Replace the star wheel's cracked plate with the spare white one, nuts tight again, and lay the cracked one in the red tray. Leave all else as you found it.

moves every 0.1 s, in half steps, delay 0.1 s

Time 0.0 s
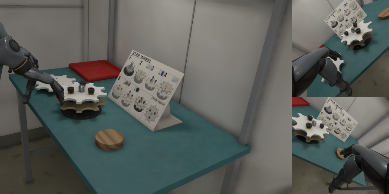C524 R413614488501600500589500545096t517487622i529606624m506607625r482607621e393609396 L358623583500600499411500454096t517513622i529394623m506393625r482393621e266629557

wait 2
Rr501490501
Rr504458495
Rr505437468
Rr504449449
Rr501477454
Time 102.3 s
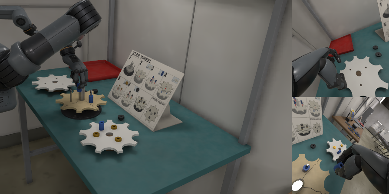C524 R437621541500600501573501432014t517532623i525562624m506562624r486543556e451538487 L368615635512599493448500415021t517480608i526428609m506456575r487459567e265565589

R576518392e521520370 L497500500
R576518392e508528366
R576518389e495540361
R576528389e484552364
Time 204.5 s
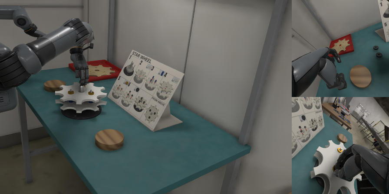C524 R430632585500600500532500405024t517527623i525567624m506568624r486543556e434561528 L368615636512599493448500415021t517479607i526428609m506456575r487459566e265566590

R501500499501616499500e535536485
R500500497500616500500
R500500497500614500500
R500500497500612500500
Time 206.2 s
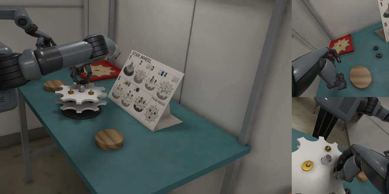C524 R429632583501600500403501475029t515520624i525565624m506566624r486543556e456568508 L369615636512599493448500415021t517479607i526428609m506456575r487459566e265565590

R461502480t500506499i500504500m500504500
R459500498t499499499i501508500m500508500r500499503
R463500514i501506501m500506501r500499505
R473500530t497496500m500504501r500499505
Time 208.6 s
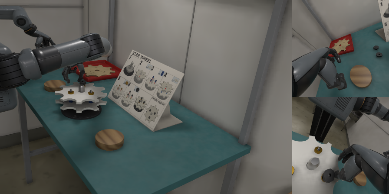C524 R420632588500600499403500475036t515524623i526577625m506577624r487540566e453569514 L368615636512599493448500415021t517479607i526428609m506456575r487459566e265566590

R533502471t502491501 L504498499
R520502458t506493501
R502502453t509498500
R482500462t509503500
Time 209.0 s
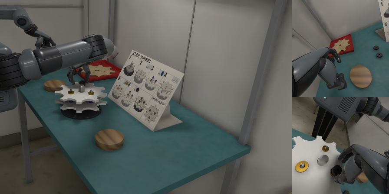C524 R427633583500600500403500474050t510510624i526577625m506577624r487540566e456568509 L369615636512599493448500415021t517479607i526428609m506456575r487459566e265565590

R468500479t507507500 L496498499
R462500498t504508500
R466500514t501507500
R476500530t498505499 L499502501
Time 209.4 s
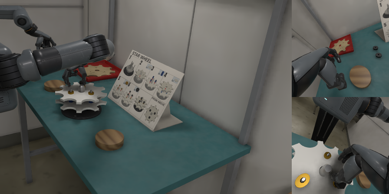C524 R421633578500600500403500475047t521513624i526577625m506577624r487540566e458567505 L369615635512599493448500415021t517479607i526428609m506456575r487459566e265566590

R486500540t496503499
R503502542t494499500
R521502538t493496501
R537504523t494493501 L504502501
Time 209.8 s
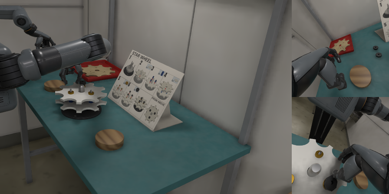C524 R417632583500600499403500475038t522523623i526577625m506577624r487540566e454569512 L368615635512599493448500415021t517479607i526428609m506456575r487459566e265566590

R544504505t496491501
R543504486t498490501
R534502469t501490501
R520502458t505493501e521482462
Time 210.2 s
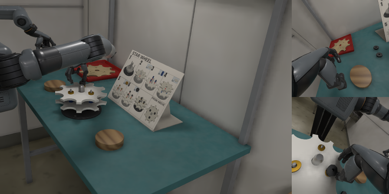C524 R424633587500600500403500474042t511518623i526577625m506577624r487540566e453570513 L368615636512599493448500415021t517479607i526428609m506456575r487459566e265566590

R502500453t507498500 L501498496
R482498462t507503500 L500498497
R468500476t505506500 L497498500
R460500497t502506500
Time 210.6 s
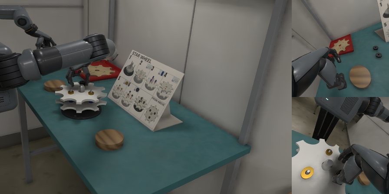C524 R425633578500600500403500475051t517510624i526577625m506577624r487540566e458567506 L369615635512599493448500415021t517479607i526428609m506456575r487459566e265565590

R460500514t500506500
R465498521t499505500 L499502501
R473494521t497504500
R486482514t497501500
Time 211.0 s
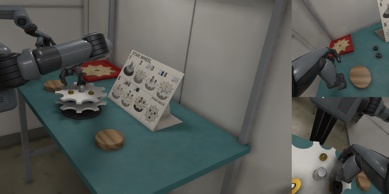C524 R418633579500600500403500475044t521516624i526577625m506577624r487540566e456566508 L369615636512599493448500415021t517479607i526428609m506456575r487459566e265565590

R504474507t498499500
R559478512500496500500
R605490520500488500500 L503498497
R579502517500462500500
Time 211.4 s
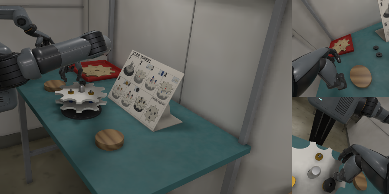C524 R420628583500600500404500474043t517517624i526577625m506577624r487540567e455566510 L368615636512599493448500415021t517479607i526428609m506456575r487459566e265565590

R531508509500432500500
R503502503500406500500
R496494501500390497500
R496494501500386497500
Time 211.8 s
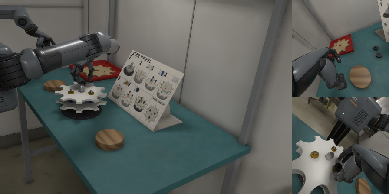C524 R431629585499600500419500441044t517517624i526577625m506577624r487540567e447570520 L369615636512599493448500415021t517479607i526428609m506456575r487459566e265565590

R497498500499382499500e442464538
R500500500499384499500e450444521
R500500500499384499500
R500500500499384499500
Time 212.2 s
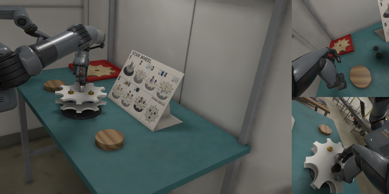C524 R431628585500600500491500400044t517517624i526577625m506577624r487540567e436563528 L369615636512599493448500415021t517479607i526428609m506456575r487459566e265565590

R500498500500384500500e492436477
R500498500499384501500
R499498499499384499500
R499500499500386500500
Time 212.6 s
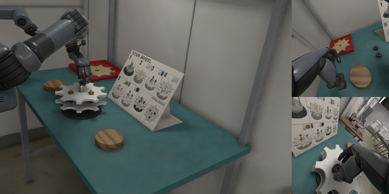C524 R431628586500600500579500438044t517517624i526577625m506577624r487540567e434550523 L369615636512599493448500415021t517479607i526428609m506456575r487459566e265565590

R499500499499384501500
R499498499499386501500
R499500499500386503500
R500504497500386503500
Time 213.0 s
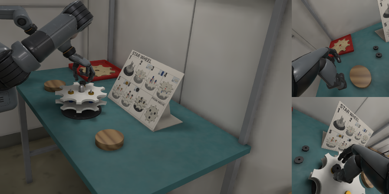C524 R430628586501600499598500521044t517517624i526577625m506577624r487540567e441541510 L369615636512599493448500415021t517479607i526428609m506456575r487459566e265565590

R500508497500388503500
R500510497501408501500
R501512499501432501500
R501510501500462503500
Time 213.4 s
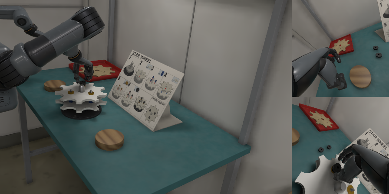C524 R430630585501600499553500585044t517517624i526577625m506577624r487540567e454544493 L369615635512599493448500415021t517479607i526428609m506456575r487459566e265565590

hold
hold
hold
R499506499500504500500t500503500i500497500m500497500
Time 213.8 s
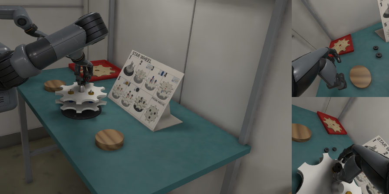C524 R430631585501600500538500593044t517517624i526577625m506577624r487540567e457546490 L369615636512599493448500415021t517479607i526428609m506456575r487459566e265565590

R499512499500508500500t500509500i499491500m500492500
R499514499500508500500t500512500i499488500m500488500
R500510500500508500500t500511500i499489500m500488500
R500504500500508500500t500499500i500498500m500495500
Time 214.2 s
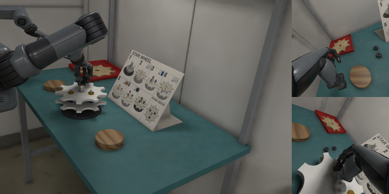C524 R430632585500600500541500591033t517522624i526571625m506572625r487540567e456547491 L369615636512599493448500415021t517479607i526428609m506456575r487459566e265565590

R500504497500508500500t501509497i500495498m500498498r500500499
R500504497500508500500t503519494i499491496m500494496r500500497
R500504497500512500500t504527491i499486496m500489495
R500502500500536500500i499486496r500500497e479484530
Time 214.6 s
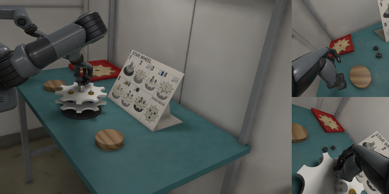C524 R430633585500600500547500588026t516525623i525567625m506568624r487540565e456546492 L369615636512599493448500415021t517479607i526428609m506456575r487459566e265565590

R500500500499562499500r500500497
R501500501499584499500i499485496r500500497
R501500501499598499500r500500497
R501500501500606497500
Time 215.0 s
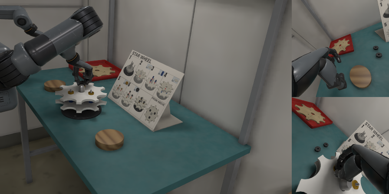C524 R430633585500600500579500561024t516526623i525567625m506567624r487540561e450543502 L369615636512599493448500415021t517479607i526428609m506456575r487459566e265565590

R503502500500606497500t503524492r500501497
R503502500501604499500e456526566
R501500499500604500500
R501500499500606500500r500501499
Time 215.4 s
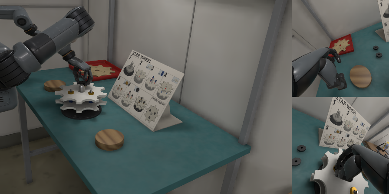C524 R430633585500600500599500487024t516526623i525567625m506567624r487541558e440547517 L369615636512599493448500415021t517479607i526428609m506456575r487459566e265565590

R501500499500604500500
R501500499499604499500
R500500497499604499500e486542525
R500500497501604499500
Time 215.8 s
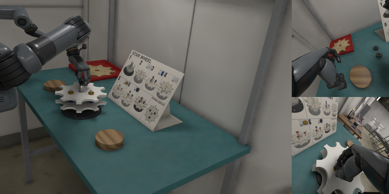C524 R430633585500600499560499420024t516526623i525567625m506567624r487542557e435558526 L369615636512599493448500415021t517479607i526428609m506456575r487459566e265565590

R500500497501604499500
R500500497501602499500
R500500497501598499500e531526483
R499500499501584499500
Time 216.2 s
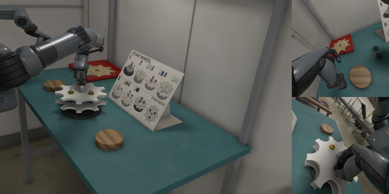C524 R431633585501600499485499401024t516526623i525567625m506567624r487542557e437567528 L369615636512599493448500415021t517479607i526428609m506456575r487459566e265565590

R499500499500564500500
R499500499501534501500
R499500499
R499500499500502500500
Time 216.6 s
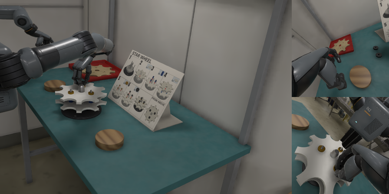C524 R431633585500600499441500419024t516526623i525567625m506567624r487542557e443570524 L369615636512599493448500415021t517479607i526428609m506456575r487459566e265566590

hold
hold
Rt505524492r500501499
R499500499500502500500
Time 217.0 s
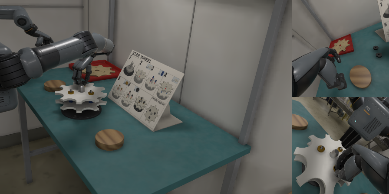C524 R431633585500600499440500420024t516526623i525567625m506567624r487542557e443570524 L369615636512599493448500415021t517479607i526428609m506456575r487459566e265566590

R499500499500520500500
R499500499501542499500
R499500499501558499500
R499500499500564500500
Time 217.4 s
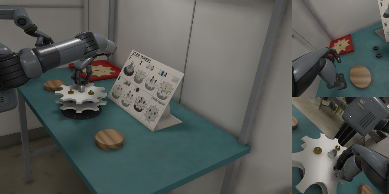C524 R430633585501600500429500430024t517526623i525567625m506566624r486543556e446570522 L369615636512599493448500415021t517479607i526428609m506456575r487459566e265565590

R499500499500558500500
R499500499500544500500
R499500499501524501500
hold
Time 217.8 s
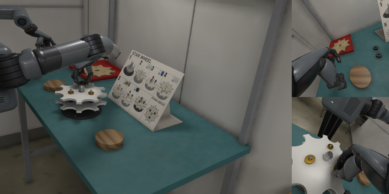C524 R430633585501600499406500467024t517526623i525567625m506566624r486543556e453569514 L369615636512599493448500415021t517479607i526428609m506456575r487459566e265566590

hold
R499500499500530500500e514488477
R499500499500562500500
R499500499501584499500
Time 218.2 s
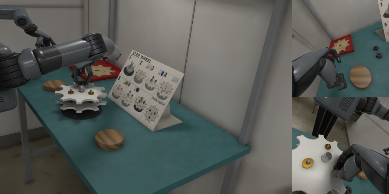C524 R430633585500600499401500483024t517526623i525567625m506566624r486543556e455568511 L369615636512599493448500415021t517479607i526428609m506456575r487459566e265565590

R499502499501592499500
R499500499500582500500
R499500499500562500500
R500500500500534500500
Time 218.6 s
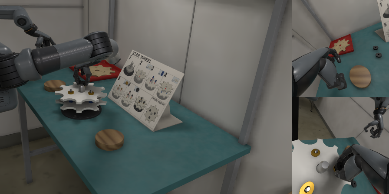C524 R430633584500600499410501543024t514526623i525566625m506567624r486543556e461563496 L369615636512599493448500415021t517479607i526428609m506456575r487459566e265565590

R500500500
Rt508525493
hold
R500500500501502499500t509525492
hold
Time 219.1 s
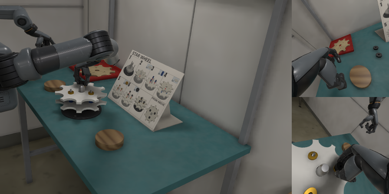C524 R430633585500600499414500551024t514526623i525566625m506567624r486543556e462561493 L369615636512599493448500415021t517479607i526428609m506456575r487459566e265565590

hold
R500502500500528500500e497480486
R500502500500554500500
R499500499500560500500
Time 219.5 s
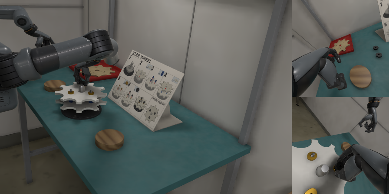C524 R430633585500600500416501554024t515525623i525566625m506566624r486543556e462559491 L369615636512599493448500415021t517479607i526428609m506456575r487459566e265565590

R500500500500552500500
R500500500500532500500t510525492
hold
hold
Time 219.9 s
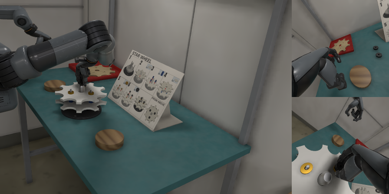C524 R430633585500600500443500582024t513526623i525566625m506567624r486543556e460552487 L369615636512599493448500415021t517479607i526428609m506456575r487459566e265566590

R500500500500498500500t509519495i499490497m500492498
R500498500500496500500t503507499i500496499m500497499
R500494500500496500500t500499500i500501500m500501500
R500490500500490500500t500499500i500501500
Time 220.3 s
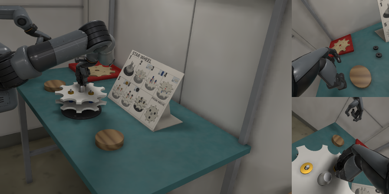C524 R430633585500600500442500581025t513525623i525566625m506567624r486543556e460553487 L369615636512599493448500415021t517479607i526428609m506456575r487459566e265566590

R500482500500462500500t500499500i500502500m500502500
R500480497500432500500t500498500i500502500m500502500
R501484499500408500500t501495500i501506500m500506500r500499502
R501490501500392500500t502495500i501506500r500499505
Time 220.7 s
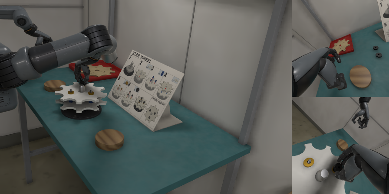C524 R430630584500600500421500562030t513523623i526569625m506569624r486543556e461557490 L369615635512599493448500415021t517479607i526428609m506456575r487459566e265565590

R500496503499384501500t503496500r500499505
R500498503499382501500t502499500r500499505e451528602
R500500500499382499500r500499505
R500500500499384499500t501500500r500499505
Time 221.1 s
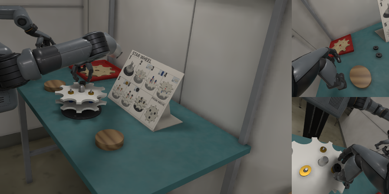C524 R430629585500600500400500493040t515518623i526575625m506575624r487542561e455565508 L369615636512599493448500415021t517479607i526428609m506456575r487459566e265565590

R500504500499384499500
R500506500499388499500
R500510500499406499500
R499512501499428499500
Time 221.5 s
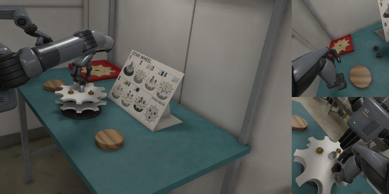C524 R430630585499600501449500414040t517518623i526575625m506575624r487540566e442568524 L369615636512599493448500415021t517479607i526428609m506456575r487459566e265565590

R500508500499460499500
hold
hold
hold
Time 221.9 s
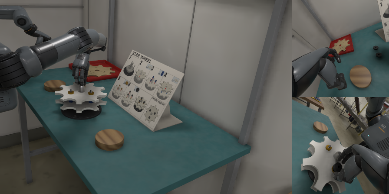C524 R430631585499600500481499402040t517518623i526575625m506575624r487540567e438567527 L369615636512599493448500415021t517479607i526428609m506456575r487459566e265565590

R501506501501464499500t500502500i500496499m500497500
R503510503500434500500t500508500i499491499m500492500e477474508
R501508501499454499500t500511500i499488500m500488500
R500504500499488499500t500511500m500490500
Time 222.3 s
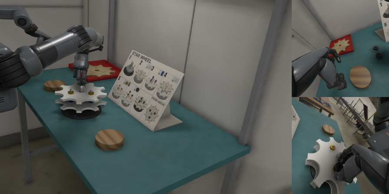C524 R431632585500600500505500400034t517521623i526571624m506572624r487540567e435565528 L369615636512599493448500415021t517479607i526428609m506456575r487459566e265565590

R501504501500506500500t500502500i500501500m500499499
R501506501501514501500t501512497i500497498m500496497r500500498
R501506501501538499500t503522493i499492497m500491495r500500497
R500504500501566499500t504523493i499490497m500489496
